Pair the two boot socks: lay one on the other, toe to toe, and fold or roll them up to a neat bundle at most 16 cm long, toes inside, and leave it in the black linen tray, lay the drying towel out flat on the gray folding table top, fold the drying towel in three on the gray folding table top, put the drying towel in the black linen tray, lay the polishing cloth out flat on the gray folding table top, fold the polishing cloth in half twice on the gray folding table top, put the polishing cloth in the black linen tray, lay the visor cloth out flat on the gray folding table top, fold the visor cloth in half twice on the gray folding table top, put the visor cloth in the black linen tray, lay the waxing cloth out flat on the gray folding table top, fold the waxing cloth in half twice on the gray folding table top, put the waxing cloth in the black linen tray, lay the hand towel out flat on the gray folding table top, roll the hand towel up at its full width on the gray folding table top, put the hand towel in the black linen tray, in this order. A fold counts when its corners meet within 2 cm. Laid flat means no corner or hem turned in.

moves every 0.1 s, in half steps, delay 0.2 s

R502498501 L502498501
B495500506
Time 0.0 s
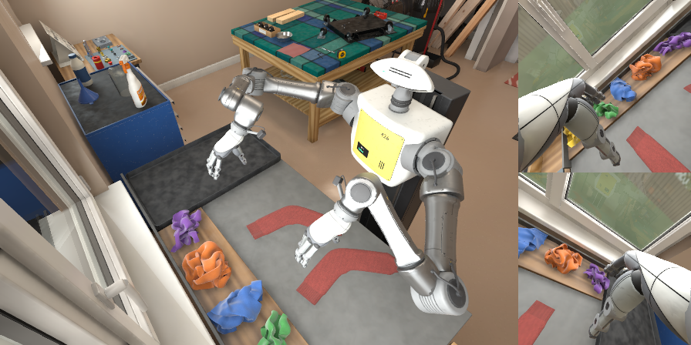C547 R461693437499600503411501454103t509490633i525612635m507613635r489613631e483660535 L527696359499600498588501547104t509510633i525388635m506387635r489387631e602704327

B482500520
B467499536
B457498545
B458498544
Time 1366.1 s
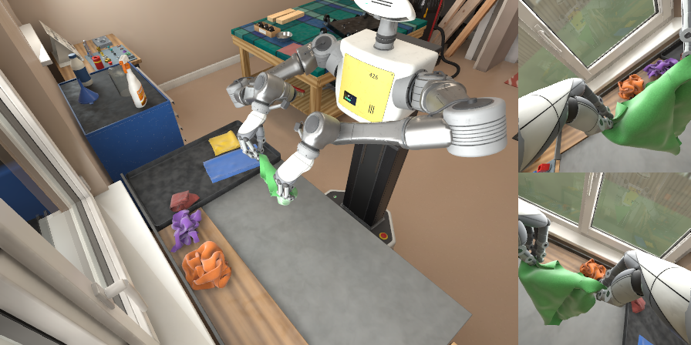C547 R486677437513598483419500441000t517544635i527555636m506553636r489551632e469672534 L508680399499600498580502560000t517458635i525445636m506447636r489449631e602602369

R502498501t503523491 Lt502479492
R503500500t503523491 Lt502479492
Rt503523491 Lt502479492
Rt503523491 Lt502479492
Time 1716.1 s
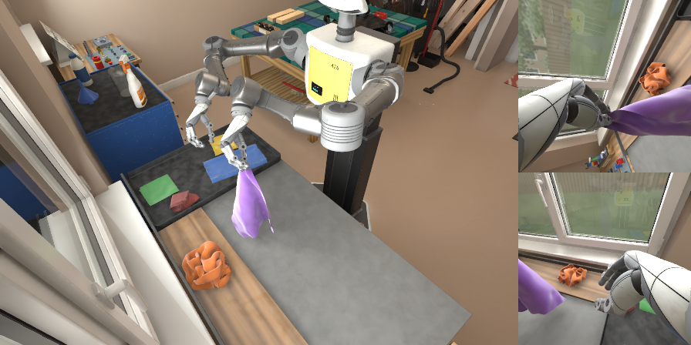C547 R436688472533583456420500440025t515530634i525572635m506571635r488572631e439652600 L475664415540572443581502558000t518451634i526441637m506448636r489448632e543617398

L510506492474500482500t502481492e470460543
L512506494474500482500t502481492e468462546
L512504494474500482500t502481492e467466547
L511502495479500485500t502481492e471474541
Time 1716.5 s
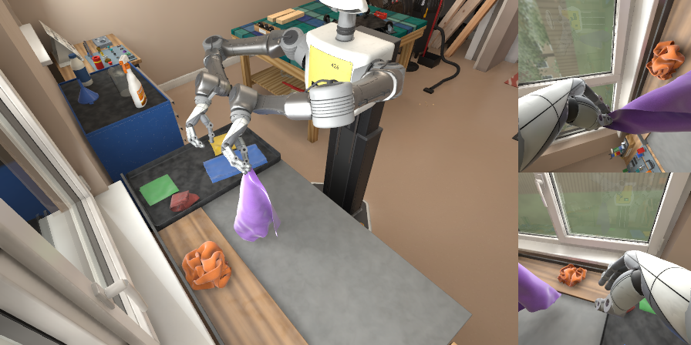C547 R436688472533583456420500440025t515530634i525572635m506571635r488572631e439652600 L477665413549553431581501558000t518451634i526440637m506448636r489448632e537606406

L510502497484500489500t502481492e480486532
Lt502481492
L504500498498500496500t502481492
L504498498t502481492
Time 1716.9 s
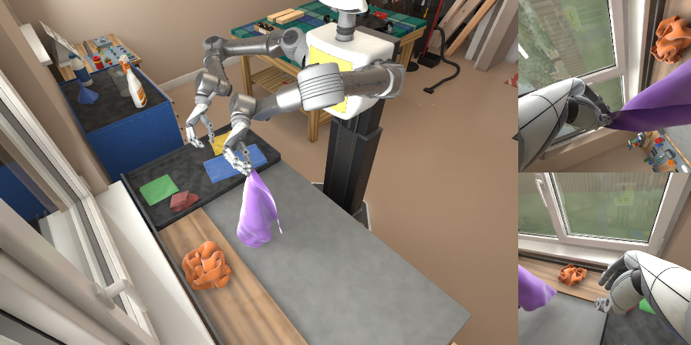C547 R436688472533583456420500440025t515530634i525572635m506571635r488572631e439652600 L479666411554535423581501558000t518451634i526440637m506448636r489448632e531600414

Lt502481492
Lt502481492
Lt502481492
Lt502481492
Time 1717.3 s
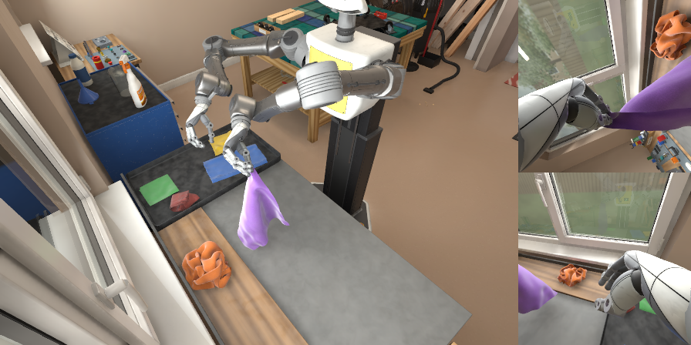C547 R436688472533583456420500440025t515530634i525572635m506571635r488572631e439652600 L479666411555533423581500558000t518451634i526440637m506448636r489448632e531600415

L503500500t502481492
Lt502481492
Lt502481492
Lt502481492
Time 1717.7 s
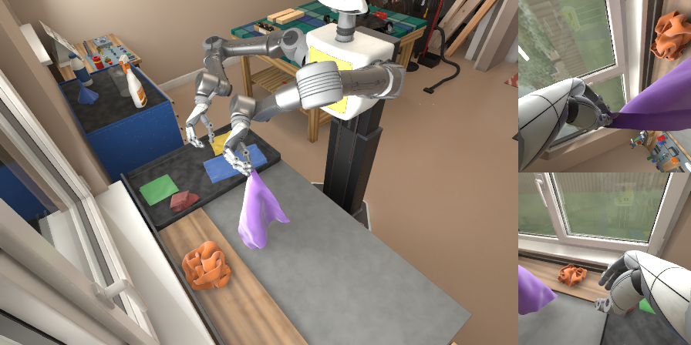C547 R436688472533583456420500440025t515530634i525572635m506571635r488572631e439652600 L479666411555533423581500558000t518451634i526440637m506448636r489448632e531600415

Lt502481492
Lt502481492
Lt502481492
Lt502481492
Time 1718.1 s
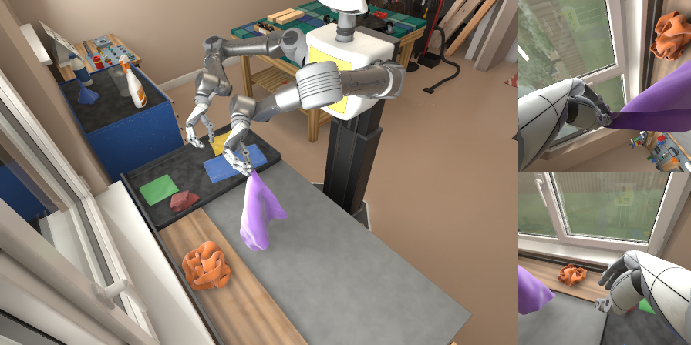C547 R436688472533583456420500440025t515530634i525572635m506571635r488572631e439652600 L479666411555533423581500558000t518451634i526440637m506448636r489448632e531600415

Lt502481492
Lt502481492
Lt502481492
Lt502481492
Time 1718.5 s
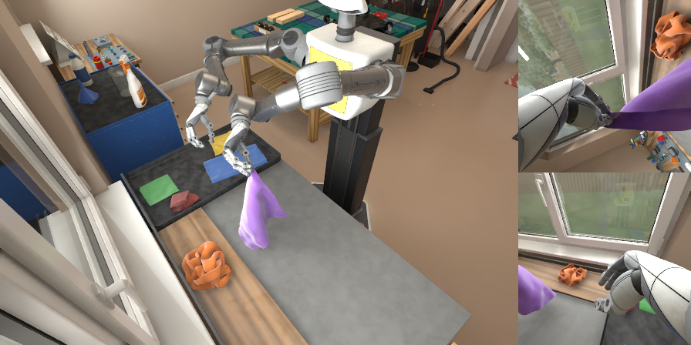C547 R436688472533583456420500440025t515530634i525572635m506571635r488572631e439652600 L479666411555533423581500558000t518451634i526440637m506448636r489448632e531600415

Lt502481492
Lt502481492
Lt502481492
Lt502481492
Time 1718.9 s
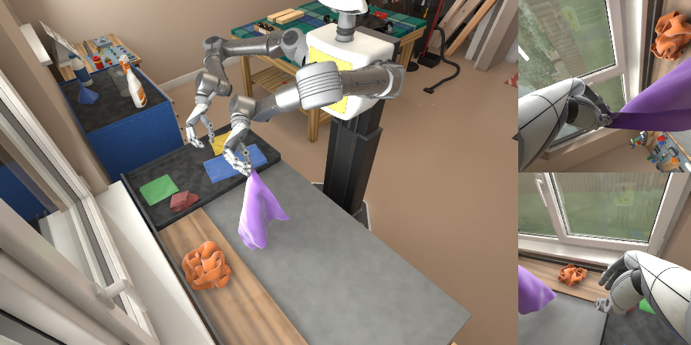C547 R436688472533583456420500440025t515530634i525572635m506571635r488572631e439652600 L479666411555533423581500558000t518451634i526440637m506448636r489448632e531600415

Lt502481492
Lt502481492
Lt502481492
Lt502481492
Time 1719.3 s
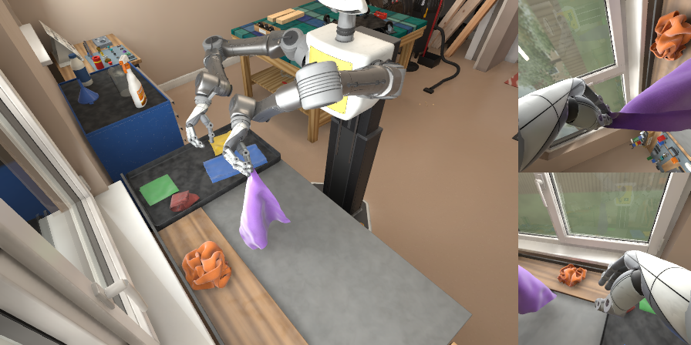C547 R436688472533583456420500440025t515530634i525572635m506571635r488572631e439652600 L479666411555533423581500558000t518451634i526440637m506448636r489448632e531600415

Lt502481492
Lt502481492
Lt502481492
Lt502481492
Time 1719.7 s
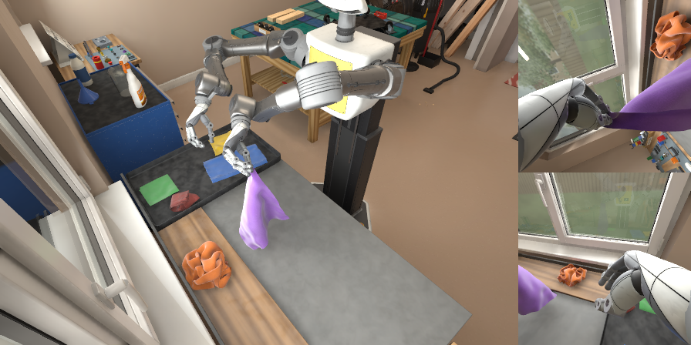C547 R436688472533583456420500440025t515530634i525572635m506571635r488572631e439652600 L479666411555533423581500558000t518451634i526440637m506448636r489448632e531600415

Lt502481492
Lt502481492
Lt502481492
Lt502481492
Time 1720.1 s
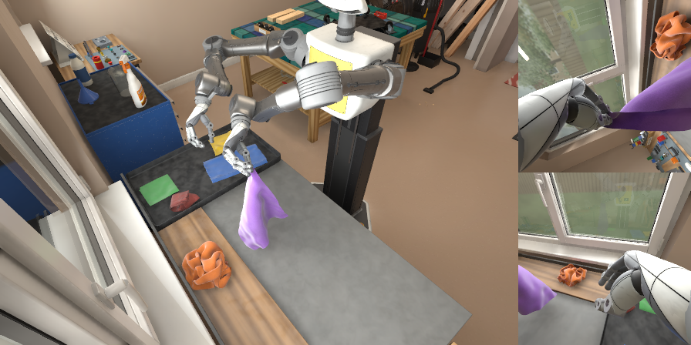C547 R436688472533583456420500440025t515530634i525572635m506571635r488572631e439652600 L479666411555533423581500558000t518451634i526440637m506448636r489448632e531600415

Lt502481492
Lt502481492
Lt502481492
Lt502481492
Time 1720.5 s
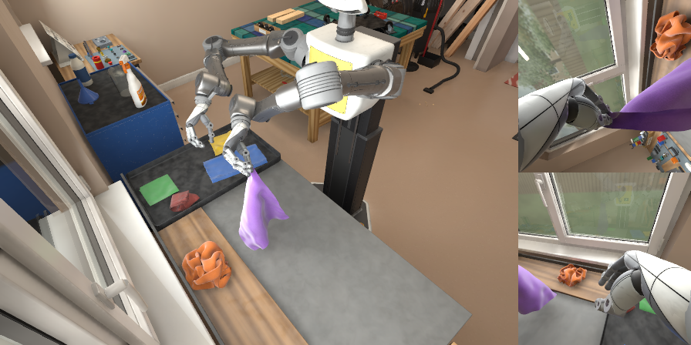C547 R436688472533583456420500440025t515530634i525572635m506571635r488572631e439652600 L479666411555533423581500558000t518451634i526440637m506448636r489448632e531600415

Lt502481492
Lt502481492
Lt502481492
Lt502481492
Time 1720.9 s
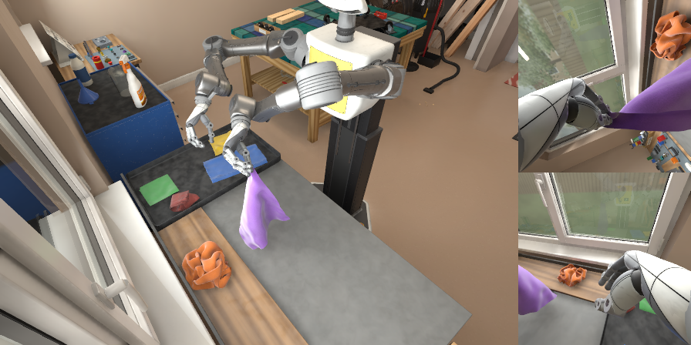C547 R436688472533583456420500440025t515530634i525572635m506571635r488572631e439652600 L479666411555533423581500558000t518451634i526440637m506448636r489448632e531600415

Lt502481492
Lt502481492
Lt502481492
Lt502481492
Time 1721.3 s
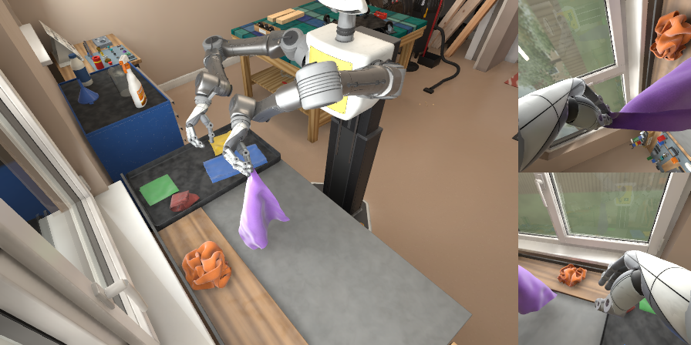C547 R436688472533583456420500440025t515530634i525572635m506571635r488572631e439652600 L479666411555533423581500558000t518451634i526440637m506448636r489448632e531600415

Lt502481492
Lt502481492
Lt502481492
Lt502481492
